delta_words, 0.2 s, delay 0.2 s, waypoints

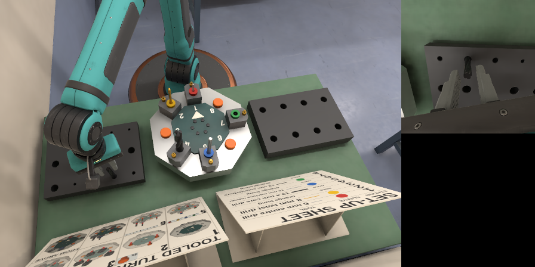R -234 679 252, 0 100 0, -89 0 -46, 26. Camera 777, 2 88 47, 100 -3 0

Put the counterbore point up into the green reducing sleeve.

R down 12 tipaway 0 close 26
